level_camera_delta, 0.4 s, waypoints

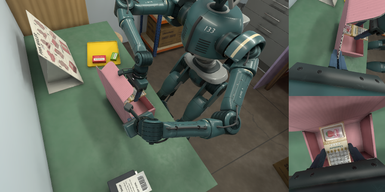R -11 707 561, -21 97 -14, -54 0 84, 68. L -7 657 383, -32 74 59, 84 -7 54, 3. Base. Camera 823, 6 79 61, 100 -7 0

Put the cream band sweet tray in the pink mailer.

R518502466499499500496 L500500500500500500501
